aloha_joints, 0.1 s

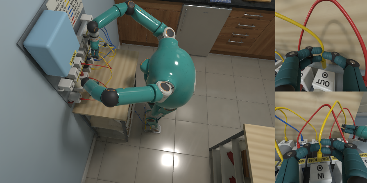R joints 126 44 -92 77 121 -81 -38, 510 -22 1140, 7 15 -99, -9 99 14, 0, tips 0 -11 130, 12 6 132, -12 6 131. L joints 124 59 -127 95 -41 42 110, 512 151 963, 7 -34 -94, 18 93 -33, 0, tips 0 11 131, 12 -5 131, -12 -4 131. Torso joints 475. Base. Camera 94 749 2109, 7 -48 -88, -99 -15 0
[2.160, 1.022, -2.222, 1.664, -0.713, 0.727, 1.913, 0.00, 0.000, 0.011, 0.131, 0.012, -0.005, 0.131, -0.012, -0.004, 0.131, 2.198, 0.761, -1.602, 1.349, 2.120, -1.415, -0.658, 0.00, 0.000, -0.011, 0.130, 0.012, 0.006, 0.132, -0.012, 0.006, 0.131, 0.475, 0.000, 0.000, 0.000]

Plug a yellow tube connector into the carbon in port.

[2.160, 1.022, -2.222, 1.664, -0.714, 0.727, 1.912, 0.00, 0.000, 0.004, 0.126, 0.012, 0.000, 0.128, -0.012, 0.002, 0.128, 2.198, 0.761, -1.601, 1.347, 2.120, -1.416, -0.659, 0.00, 0.000, -0.004, 0.126, 0.012, 0.000, 0.128, -0.012, 0.001, 0.128, 0.475, 0.000, 0.000, 0.000]
